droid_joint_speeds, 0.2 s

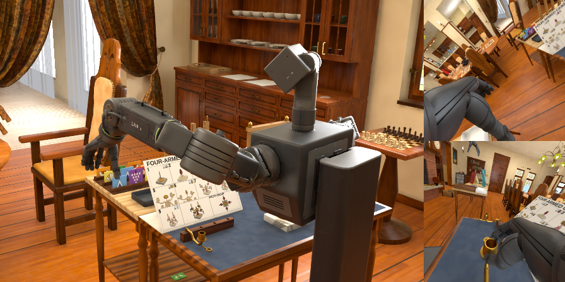R joints 72 71 -101 72 150 -72 -74, 428 -368 181, -35 35 -87, 51 85 14, 22, tips 12 22 105, 19 57 106, 6 55 105, -8 37 47, -18 35 43. L joints 52 127 -38 120 115 -58 6, 341 454 475, 0 0 -100, -100 0 0, 81, tips 13 10 103, 18 -89 104, 3 -90 105, -11 -90 102, -24 -88 86. Torso joints 833. Base. Camera -689 1126 918, 67 -69 -28, -71 -70 3

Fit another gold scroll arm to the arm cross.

[0.01, 0.02, 0.00, 0.04, -0.01, 0.01, 0.02, 0.71, 0.000, -0.007, 0.001, 0.000, 0.006, -0.004, 0.000, 0.011, 0.000, 0.000, 0.000, 0.000, 0.000, 0.000, 0.000, 0.00, 0.00, 0.00, 0.00, 0.00, 0.00, 0.00, 0.00, 0.000, 0.000, 0.000, 0.000, 0.000, 0.000, 0.000, 0.000, 0.000, 0.000, 0.000, 0.000, 0.000, 0.000, 0.000, 0.000, 0.000, 0.000, 0.00]
